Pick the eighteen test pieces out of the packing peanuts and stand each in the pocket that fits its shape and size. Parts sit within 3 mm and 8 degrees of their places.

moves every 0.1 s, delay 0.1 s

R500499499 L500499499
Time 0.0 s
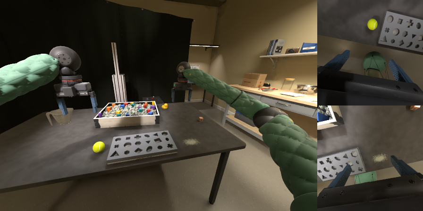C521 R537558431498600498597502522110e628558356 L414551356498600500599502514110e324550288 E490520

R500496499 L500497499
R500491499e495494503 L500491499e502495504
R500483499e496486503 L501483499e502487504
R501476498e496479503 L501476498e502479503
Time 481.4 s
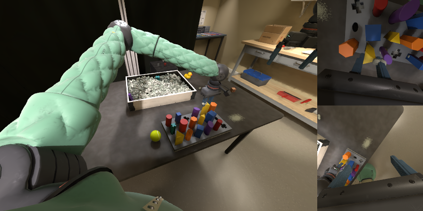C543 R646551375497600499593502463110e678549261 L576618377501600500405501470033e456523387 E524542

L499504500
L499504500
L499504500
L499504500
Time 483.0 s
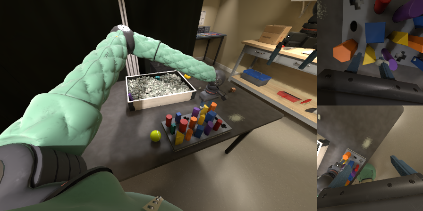C543 R646551375497600499593502463110e678549261 L576626378502600501405502470047e457527387 E524542

hold
hold
hold
hold
hold
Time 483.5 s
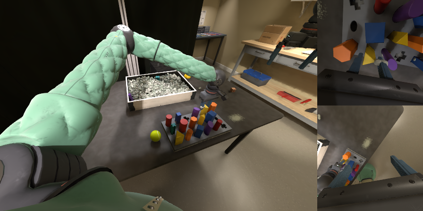C543 R646551375497600499593502463110e678549261 L576625378502600501405502470041e457527387 E524542

L499499499
hold
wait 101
L499491500
L498481501500500500518
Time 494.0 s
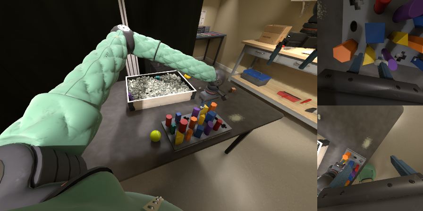C543 R646551375497600499593502463110e678549261 L576626378502600501405502470041e457527387 E524542

L494469506e496490498
L488463512e488488498
L479470525500499500500e479494500
L471483535500498500500e474503502
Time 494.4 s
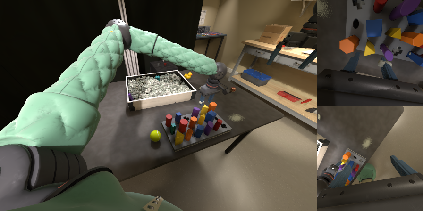C543 R646551375497600499593503463110e678549261 L573615381502600501405502470059e453522386 E524542

L466495543500496500500e472507502
L465500545500495500500e473510502
L466501542500494500500e478512502
L468500541500493500500e480510501
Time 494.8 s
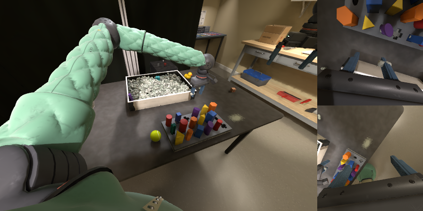C543 R646551375497600499593502463110e678549261 L561611398502600501406502465059e440522387 E524542

L467500542500492500500e481511501
L466500542500492500500e483511501
L466501543500492500500e485511501
L467501544501492500500e489511501
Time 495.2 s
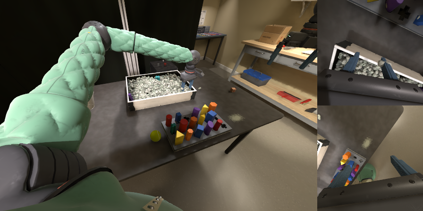C543 R646551375497600499593503463110e678549261 L548612415502600500411502455059e428524386 E524542

L468500543501492500500e491511501
L467500543500492500500e492511501
L466500542500492500500e493511501
L465501542501492500500e495513502
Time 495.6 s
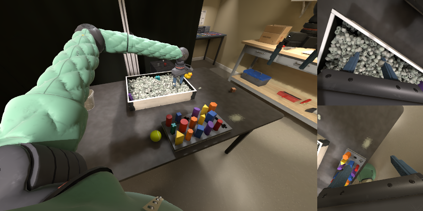C543 R646551375497600499593502463110e678549261 L535612433502600500416502445059e421527385 E524542

L466501542501492500500e497513502
L467501542500492500500e502512503
L466500543500492500500e504511503
L467500543501493500500e506513504
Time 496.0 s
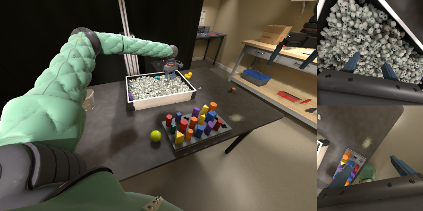C543 R646551374497600499593502463110e679549261 L521614452502600500424502436059e416530385 E524542

L467500542501494500500e509514505
L466500543501495500500e512515506
L467501541e514516506
L470501538501498500500e518515507
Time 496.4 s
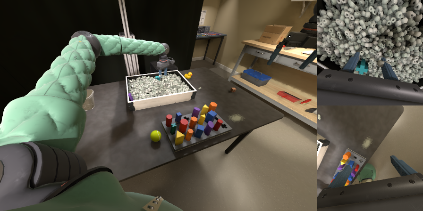C543 R646551374497600499593502463110e679549260 L507614470502600501430502429059e415533385 E524542

L477501530
L486500519
L493499508
hold
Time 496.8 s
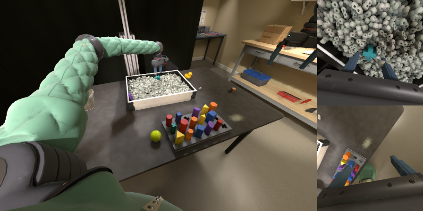C543 R646550374497600499593502463110e679549260 L497615483502600501431502428059e417536386 E524542

hold
hold
hold
hold
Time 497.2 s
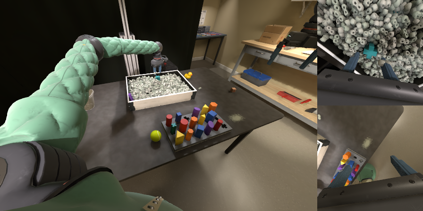C543 R646550374497600499593502463110e679549260 L497615484502600501431502428059e417536386 E524542

hold
L501498498
hold
hold
L500498499
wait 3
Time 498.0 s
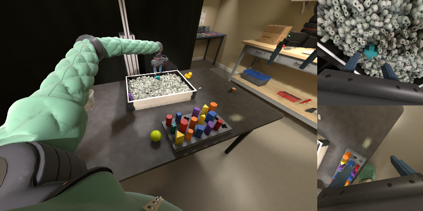C543 R646550374497600499593502463110e679549260 L497615484502600501431502428059e417536386 E524542

hold
hold
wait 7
L499502498
L499507498
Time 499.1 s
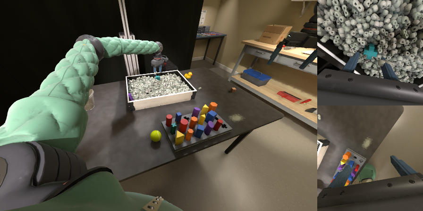C543 R646550374497600499593502463110e679549260 L497615484502600501431502428059e417536386 E524542

L499515498
L499520499
L499519499
L499511498500501500500e515511505
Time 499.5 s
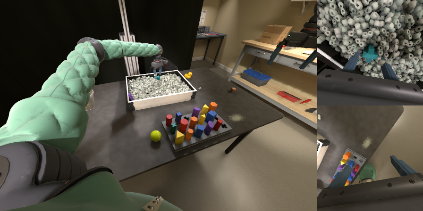C543 R646550374497600499593502463110e679549260 L497621483502600501431502428059e417539387 E524542

L499504498
hold
hold
L500498499500500500474
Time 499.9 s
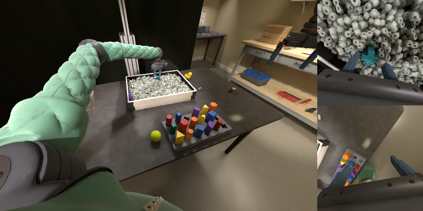C543 R646550374497600499593502463110e679549260 L497625483502600501430502428059e417540387 E524542

hold
hold
hold
hold
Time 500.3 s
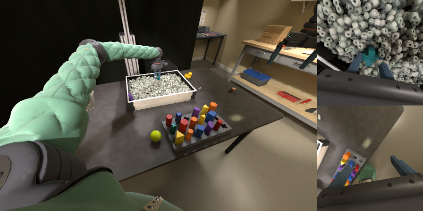C543 R646550374497600499593502463110e679549260 L497625483502600501430502428044e417540387 E524542

hold
hold
hold
hold
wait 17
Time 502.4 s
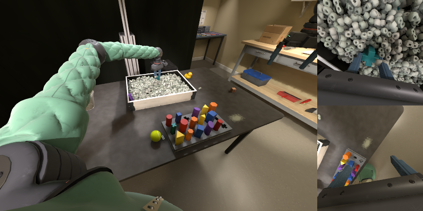C543 R646550374497600499593502463110e679549260 L497625483502600501430502428044e417540387 E524542

L500490499
L500481499
L500469499
L500463498e512491502
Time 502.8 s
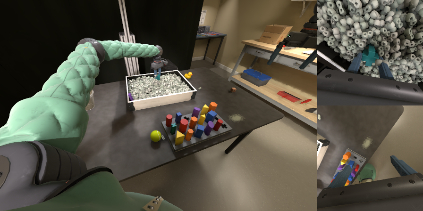C543 R646550374497600499593502463110e679549260 L497621483502600501430502428044e417539386 E524542

L501456497e512486501
L501453496e512484500
L501449497500499500500e513484500
L502447494e513485501
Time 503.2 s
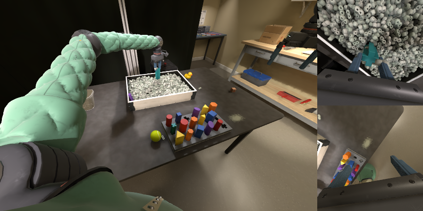C543 R646550374497600499593502463110e679549260 L497603483502600501430502428044e416531385 E524542

L508455480500497501500e505486498
L515467463500494500500e497486496
L519483451500491500500e493488495
L520495447499488500500e495493497
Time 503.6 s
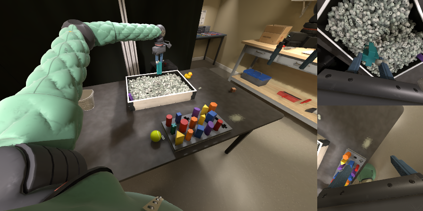C543 R646550374497600499593502463110e679549260 L501587473501600502435502424044e412522382 E524542

L523503447499486500500e499497499
L523505449499484500500e500498499
L523506448499483500500e503497500
L522505446499482500500e504496500
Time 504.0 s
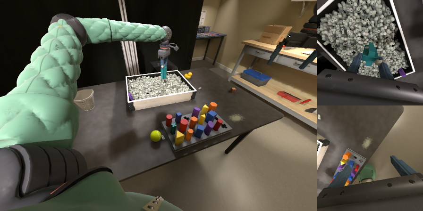C543 R646551375497600499593502463110e679549261 L510588451501600502452502412044e407518380 E524542

L522505443500482500500e505495500
L522506444500482500500e508496501
L523506445499482500500e511496502
L523507445499482500500e514495503
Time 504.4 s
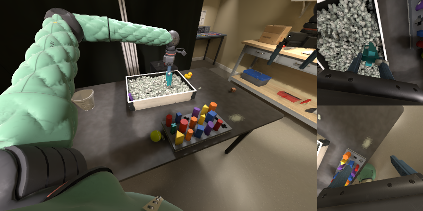C543 R646550375497600499593502463110e679549261 L520591428500600502476502403044e405514378 E524542

L523506446499482499500e516494503
L522505446500482499500e518494503
L521504446500482500500e519493503
L520504446499483500500e522492503
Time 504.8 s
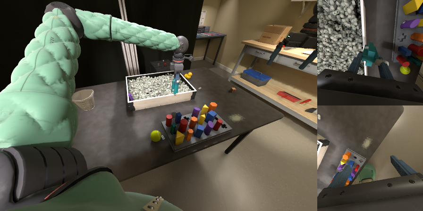C543 R646551375497600499593502463110e678549261 L529594406500600502502502400044e409510378 E524542

L520506447499484500500
L521508447499486500500
L522511449500489500500e531497506
L521515451500492500500e533498506
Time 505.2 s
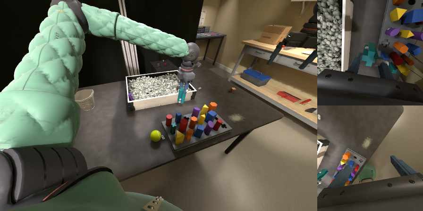C543 R647550375497600499593502463110e678549261 L538597384499600502524502403044e417506378 E524542

L518521456500495499500e532503507
L514527462499497499500e530509508
L507528477
L502527490
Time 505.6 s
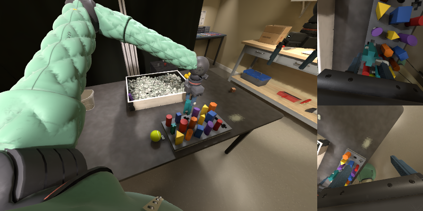C543 R646551375497600499593503463110e678549261 L545607367499600501530502405044e428504380 E524542

L499522497
L498517499
L498509499
L499502499
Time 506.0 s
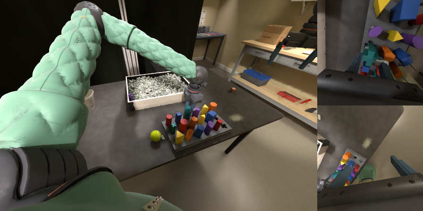C543 R646551375497600499593502463110e678549261 L546617366500600501530501405044e432510382 E524542

hold
hold
hold
hold
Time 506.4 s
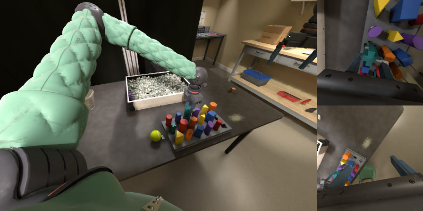C543 R646551375497600499593503463110e678549261 L546617366500600501530501405044e432510383 E524542

L498499500
L497499500
hold
hold
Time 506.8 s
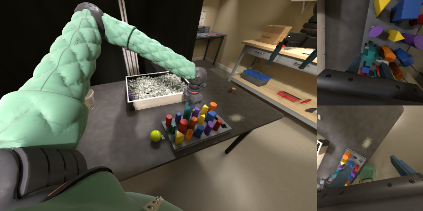C543 R646551375497600499593502463110e678549261 L545617366500600501530501405044e431510383 E524542

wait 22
L499499500
L500500501
L501502501
L501503500
L500504500
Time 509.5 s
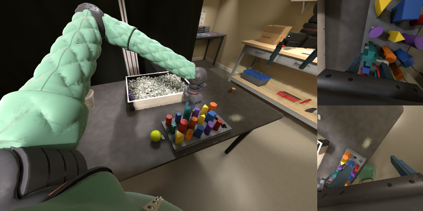C543 R646551375497600499593502463110e678549261 L546618366500600501530501405044e432511383 E524542

L499504499e507505502
L499504499
L499503499
L499503499
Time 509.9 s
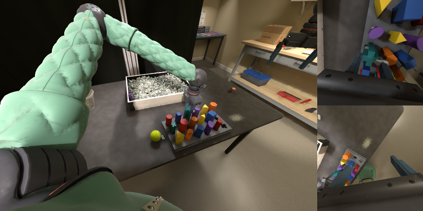C543 R646550375497600499593502463110e678549261 L546620366500600501530501405044e433511383 E524542

L499503499
L499504500
L499504500
L499504500
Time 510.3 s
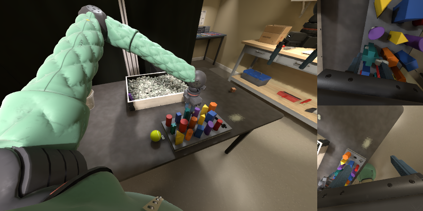C543 R646550375497600499593502463110e678549261 L546622366500600501530501405044e433512384 E524542

L499503500
L499503500
hold
L499500500500500500515
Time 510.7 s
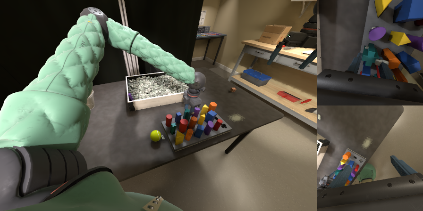C543 R646550375497600499593502463110e678549261 L546624366499600501530501405044e434514384 E524542

L499499500500500500508
hold
hold
hold
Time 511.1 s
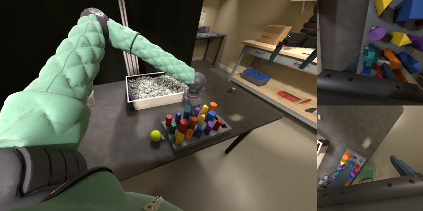C543 R646550375497600499593502463110e678549261 L546624366499600501530501405052e434514384 E524542

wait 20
L499491499
L498483500500500499460
L497471508e494490496
L496466519
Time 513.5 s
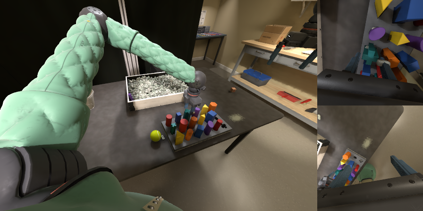C543 R646551375497600499593502463110e678549261 L546621366500600501530501405051e433513384 E524542

L494474534500501500500
L491488545500503500500
L489498553500504500500e492515504
L488503554501504500500e496514504
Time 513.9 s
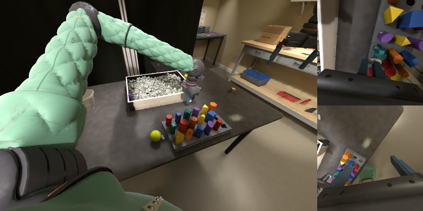C543 R646550375497600499593503463110e678549262 L544612380500600501528501404012e426511383 E524542

L488504554501505500500e497514504
L489503551501505500500e500517505
L489503551501505500500e503518506
L490503552501505500500e506517506
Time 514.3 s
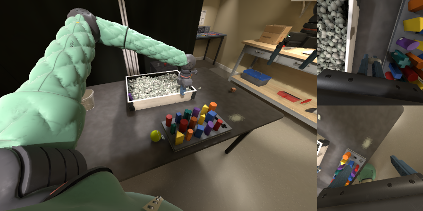C543 R646551375497600499593502463110e678549261 L540613402500600501522501402012e422515383 E524542

L490504553501505500500e509519507
L489505553501505500500e510519507
L488504552501505500500e512518507
L488504552501504500500e514519507
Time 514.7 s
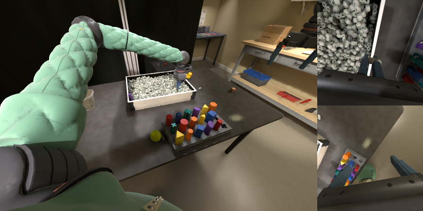C543 R646551375497600499593502463110e678549261 L536616424500600501514501401012e422521384 E524542

L490504550501503500500e518519507
L493504546e521519507
L495502534e519516506
L496502523e516514505
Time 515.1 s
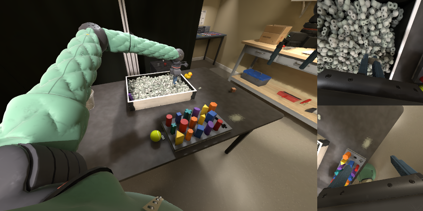C543 R646550374497600499593502463110e678549261 L532618446500600501510501400012e426526386 E524542

L497508511e515514505
L498515503500501500500e513515504
L499522500e512518504
L500526500e513522505
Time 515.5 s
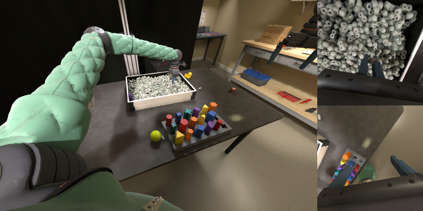C543 R646551374497600499593502463110e678549260 L531622452500600501509501400012e428529387 E524542

L499526499e513521505
L496522499e509517503
L488515497
L480508496
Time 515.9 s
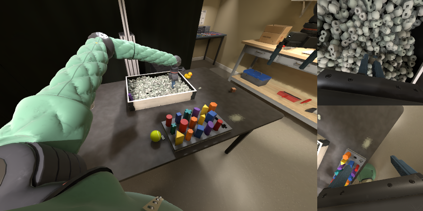C543 R646551374497600499593502463110e678549260 L531633452500600501509501400012e430534388 E524542

L477501497
L476499497
L476499496
L475498496e488502498
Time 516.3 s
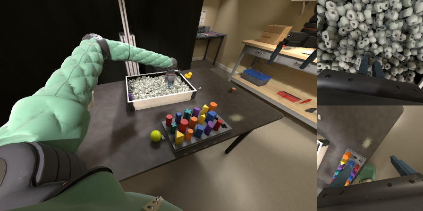C543 R646550374497600499593502463110e679549260 L522635451500600501509502400012e422535387 E524542

L476498496
L477497496
L476498495
L476497496
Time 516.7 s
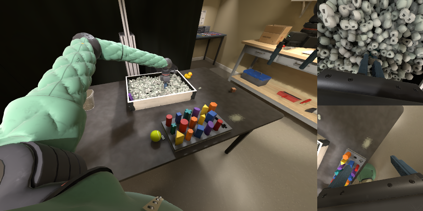C543 R646550374497600499593502463110e678549261 L513635450500600502509502400012e413534385 E524542

L477495496e489501497
L479492496
L486485497
L493479498500500500518
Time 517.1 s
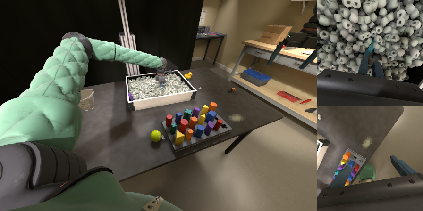C543 R646551374497600499593502463110e679549260 L503634448500600502509502400012e405533383 E524542

L499473499
L501472500500500501540e510492502
L512471504500500504540e528489507
L525472508499500507540e547490512
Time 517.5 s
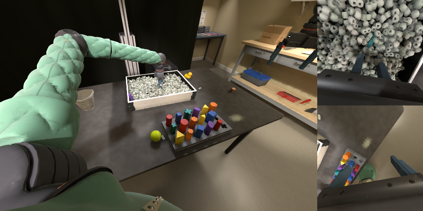C543 R647551375497600499593502463110e679549261 L502624448500600502509502400044e402529381 E524542

L536479511499500509528e562494515
L539486512499500509500e567497514
L533490509499500507500e557502511
L521493505
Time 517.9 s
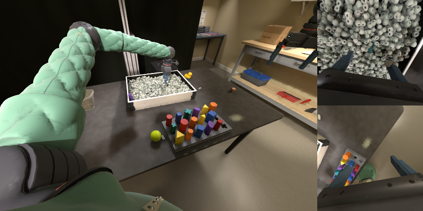C543 R647551375497600499593502463110e678549261 L515616453489599500509501400090e421524385 E524542

L509495502
L502497500501500500500
hold
hold
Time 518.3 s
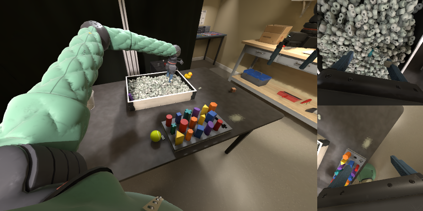C543 R646551374497600499593502463110e678549260 L520614455486599500509501400090e428524386 E524542

hold
hold
hold
hold
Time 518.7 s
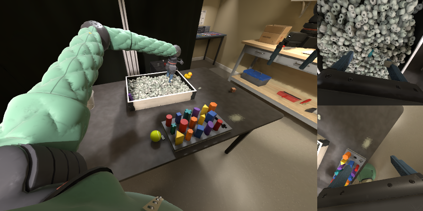C543 R646551374497600499593502463110e678549260 L521614455486599500509501400090e428524386 E524542

hold
hold
hold
hold
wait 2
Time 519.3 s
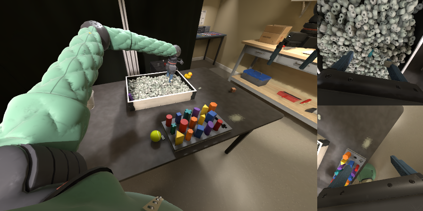C543 R646551374497600499593502463110e678549260 L521614455486599500509501400090e428524386 E524542

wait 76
L502501495500503499460
L506503491499507496460
L509505487499514492460
L511506486500519490460
L509507487501517491460e496515503
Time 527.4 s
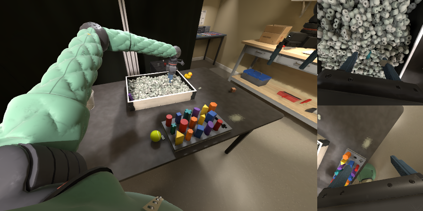C543 R646551374497600499593502463110e678549260 L523616452491600500499500400057e425525386 E524542

L507507490500512494462e501511502
L503511494500506497500
L501518498
L500524500
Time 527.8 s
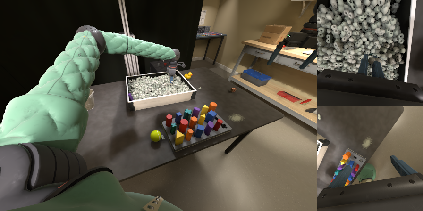C543 R646550374497600499593502463110e679549261 L526620448500600502480502402012e422528386 E524542

L499525500
L498525499e513517505
L495521500e510515504
L489514501e503512502
